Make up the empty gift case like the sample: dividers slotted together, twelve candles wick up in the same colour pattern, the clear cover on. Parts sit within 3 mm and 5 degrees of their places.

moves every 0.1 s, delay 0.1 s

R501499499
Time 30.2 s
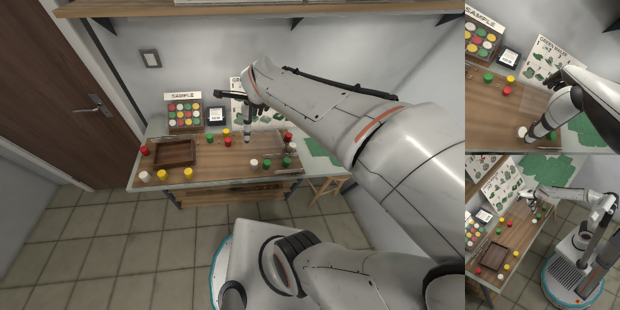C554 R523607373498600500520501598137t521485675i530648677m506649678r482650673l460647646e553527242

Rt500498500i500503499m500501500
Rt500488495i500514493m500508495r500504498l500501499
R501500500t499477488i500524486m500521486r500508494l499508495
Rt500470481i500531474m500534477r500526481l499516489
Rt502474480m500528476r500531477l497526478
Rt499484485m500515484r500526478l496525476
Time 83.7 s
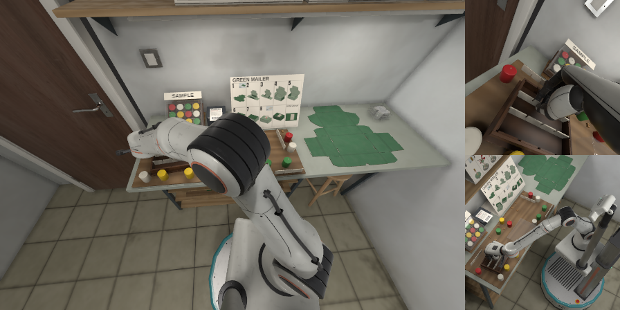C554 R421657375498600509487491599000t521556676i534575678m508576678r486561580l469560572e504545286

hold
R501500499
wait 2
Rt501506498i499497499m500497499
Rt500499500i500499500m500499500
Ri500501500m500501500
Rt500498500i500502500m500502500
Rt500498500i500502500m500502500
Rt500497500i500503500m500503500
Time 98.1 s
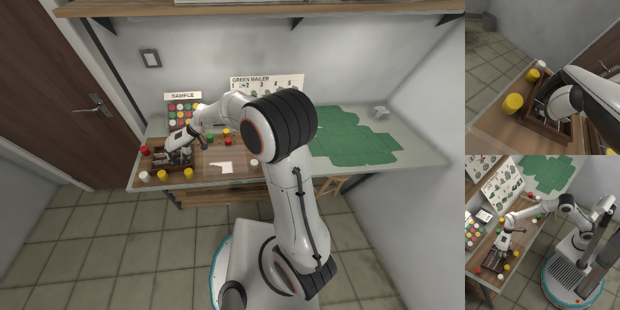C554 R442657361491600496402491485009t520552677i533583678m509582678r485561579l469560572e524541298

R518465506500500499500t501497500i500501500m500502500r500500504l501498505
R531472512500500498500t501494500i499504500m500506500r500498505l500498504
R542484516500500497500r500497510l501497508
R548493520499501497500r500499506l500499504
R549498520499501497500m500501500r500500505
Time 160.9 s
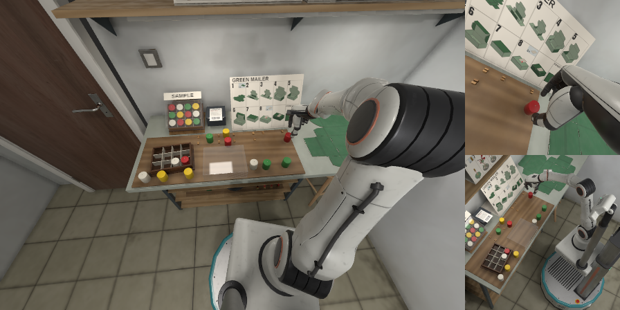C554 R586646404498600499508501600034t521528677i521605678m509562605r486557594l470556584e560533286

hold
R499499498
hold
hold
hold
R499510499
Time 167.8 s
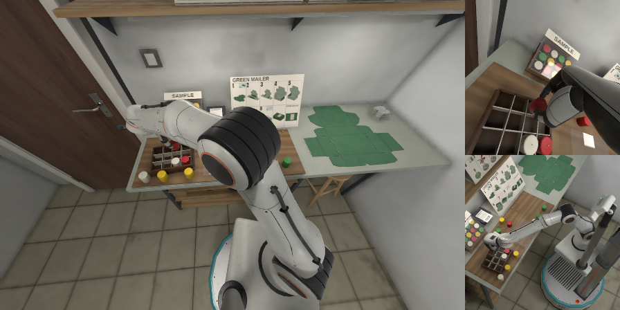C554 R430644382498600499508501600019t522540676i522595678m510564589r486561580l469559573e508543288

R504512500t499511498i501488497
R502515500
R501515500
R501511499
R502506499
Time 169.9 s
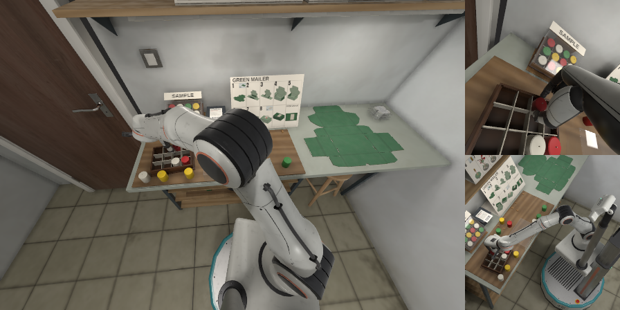C554 R430653382498600499509501600025t521535677i521598677m510564589r486561580l469559573e506546290

Rt500498500i500500501m500499504r500499502l500499502
Rm500498509r500498506l500498505
Rm500497511r500498505
Rm499499510r500498509l501498507
Rm499500507l501500505
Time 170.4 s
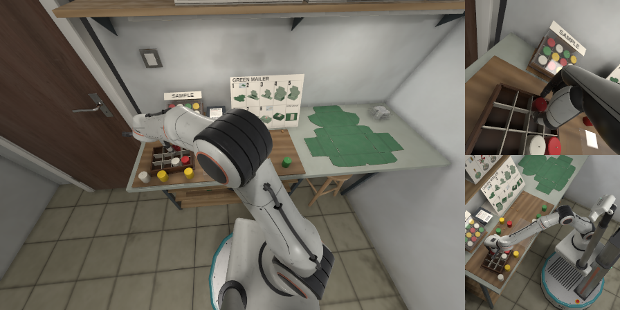C554 R430653382498600499508501600027t521533677i521600678m510562597r486559585l469557577e506546290

Rm499500503r500499507
R501497499m500501503r500500503l500500502
R501488499r500500502l500500502
R504479501t500498500i500501500r500500501
R517478507500501500500t500495500i500504500l501499502
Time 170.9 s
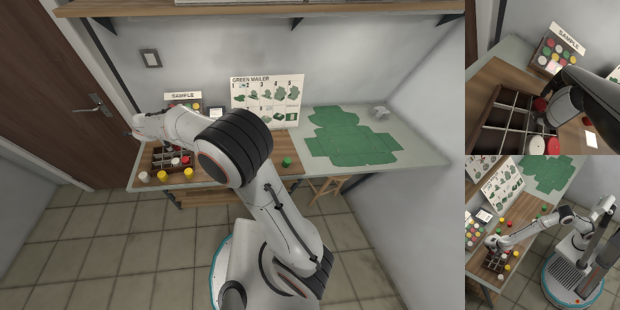C554 R430651382498600499509501600027t521533677i521601679m509561604r486557593l469556583e507545290

R532483513500503500500l501499501
R542490518500504500500t501497500l501499501
R547495520500504500500
R549499521500504500500
R548499521500504500500
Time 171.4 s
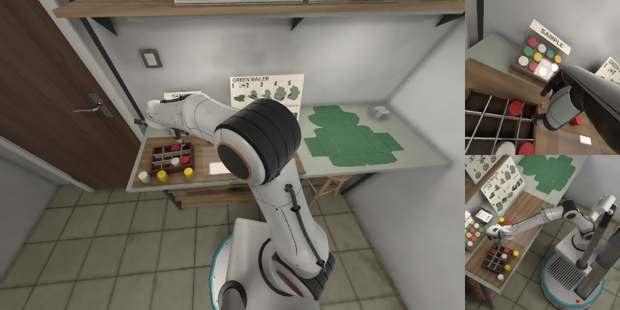C554 R447644390498600500513501599034t521528677i521605679m509562605r486557594l470555584e515540289

R546501521500504500500
R544502521500504499500
R535503516500504499500
R524502511
R514502506
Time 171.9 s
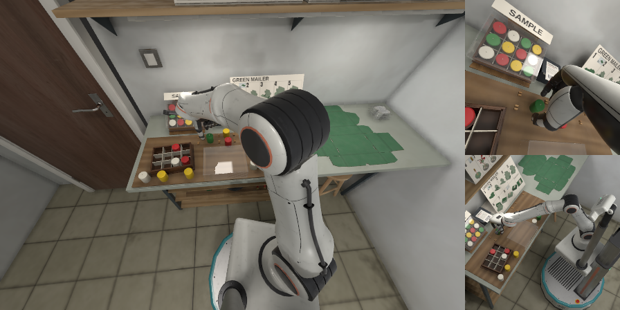C554 R470645401497600499520502598034t521528677i521605679m509562605r486557594l470555585e523538291

R506501502501501499500
hold
hold
hold
hold
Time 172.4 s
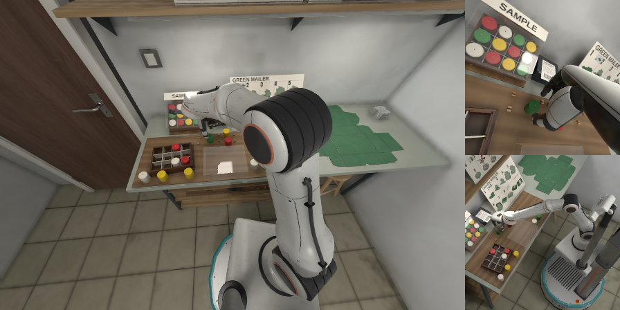C554 R474646403498600499522501598034t521528677i521605679m509562605r486557594l470555585e524538292

R500509500
R499519501
R500522500
R501516499501500501500
R501507499
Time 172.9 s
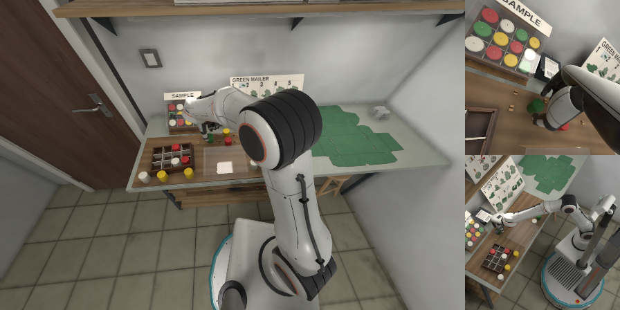C554 R473653403498600499522501598034t521528677i521605679m509562605r486557594l470555585e522540294

hold
hold
Rt500504500i500495500
Rt500509500i500490500
Rt500513500i500486500
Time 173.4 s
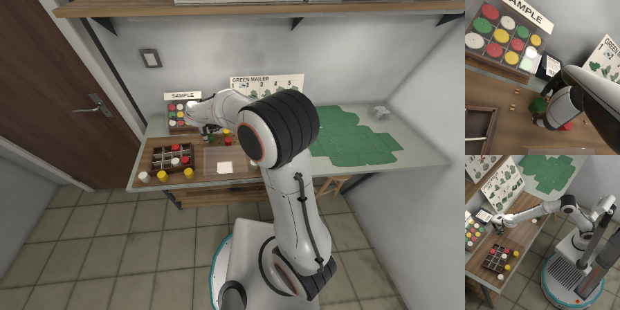C554 R473655403498600500522500598031t522530677i521603679m509562605r486557594l470555585e522540295

Rt500511500i500492499
Rt500499500i500494499
Rt500502499i501493498m500500499r500500499l500500499
Rt500507497i501489497m500500496r500500496l500501497
Rt501514497i502487497m500499495l501501496
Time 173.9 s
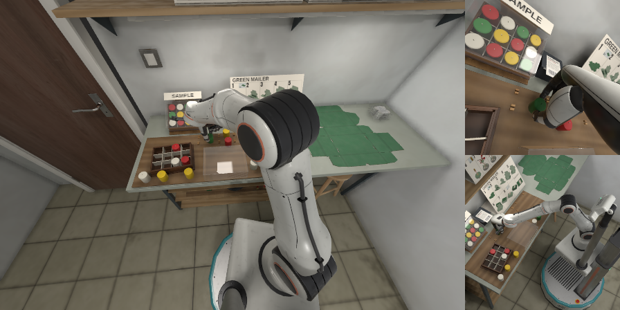C554 R473655403498600500522500598021t521535677i522593678m509562605r486557593l470555584e522540295

Rm500500495r500500496l501501496
Rm500500495r500500496l501501496
Rm500500496r500500496
Rm500500496r500501496l500501497
Rm500500496r500501496l500501497
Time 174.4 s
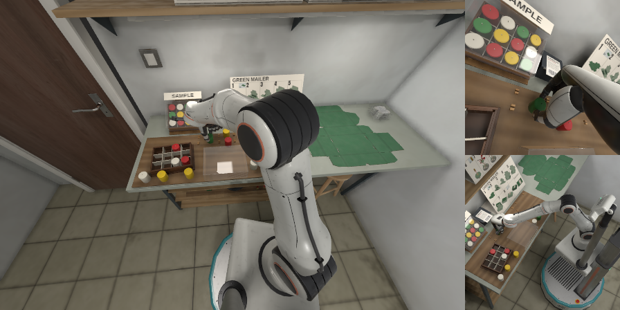C554 R473655403498600500522500598019t521537676i522593678m509562597r486557586l470557578e522540295

R501497499
R500487499m500500496r499501496l500501497
R498475498m500500496l500501497
R490463495
R481460492m500502498r500502498
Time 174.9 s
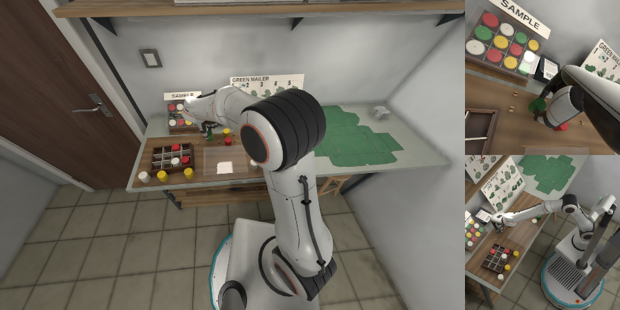C554 R472648403498600500522500598019t521537676i522593678m509562591r486558581l469559573e523539293

R468469487
R458482483
R451493480
R450498480
R451500479
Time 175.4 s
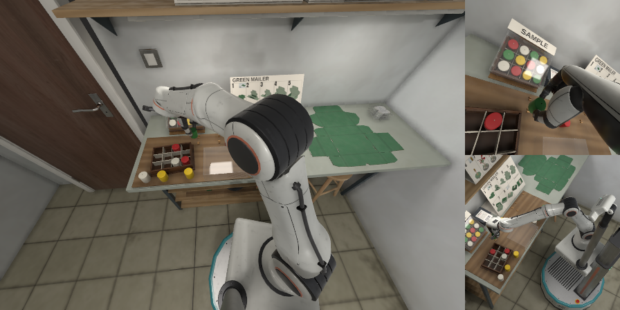C554 R452637395498600500522500598020t521537676i522593678m509564589r486560580l469559573e518539290

R451498479
R452498479
R451499479
R452500479
R453500479
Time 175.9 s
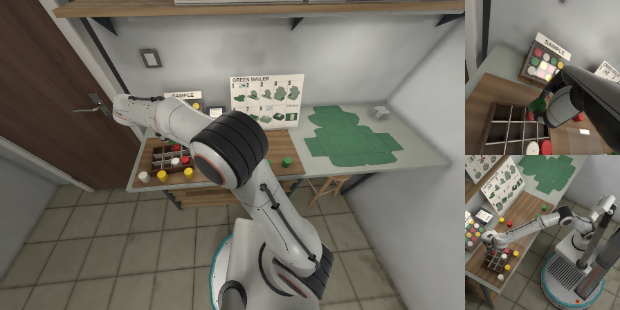C554 R425637385498600500522500598020t521537676i522593678m509564589r486560580l469559573e504547290

R461504483
R469509488
R483514493
R495514497
R500509499
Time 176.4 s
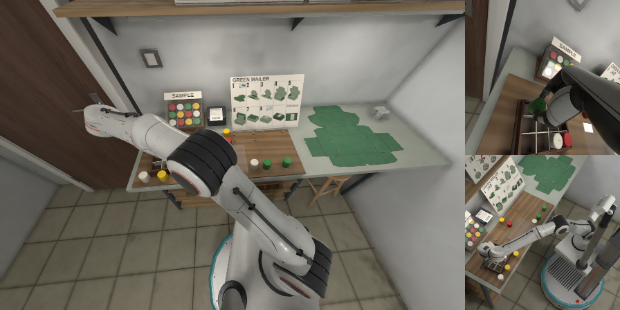C554 R408642378498600500522500598020t521537676i522593678m509564589r486560580l469559573e493556290

R501503500
hold
R501499499
hold
Rt502513497i501488497m500500499r499501499
hold
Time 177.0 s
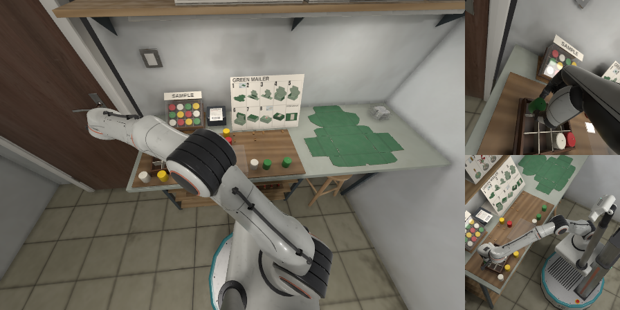C554 R408644378498600500522500598020t521537676i522593678m509564589r486560580l469559573e492557291

hold
R501502501
R501506502
R501512501
R501515500
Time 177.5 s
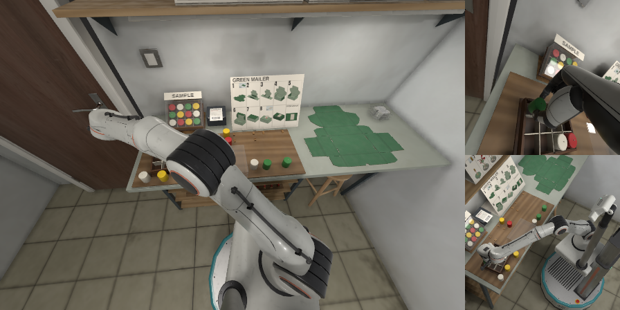C554 R408646379498600500522500598020t522537676i521593678m509564588r485560579l469559573e492557291

R501515500
R501512500
R501506499
R501502499
hold
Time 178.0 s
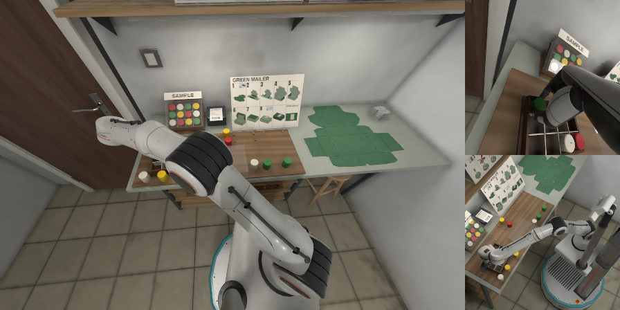C554 R408652379498600500522500598020t522537676i521593678m509564588r485560579l469559573e491559292

R501499499
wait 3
R500498499
R500499498
Rt500509498i501491498
Rt500503499i500497499
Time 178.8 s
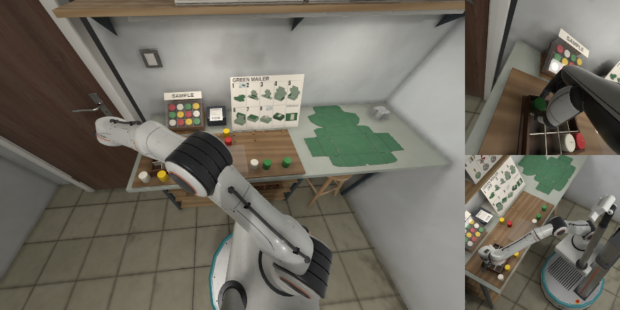C554 R408653378498600500522500598020t522537676i521593678m509564588r485560579l469559573e490559292

Rt500499500i500501500
Rt500499500i500501500
Rt500498500i500502500
Rt500498500i500502500
Rt500496500i500506500m500499502r500499502l500499502
Ri500505500m500499508r501496504l500500504
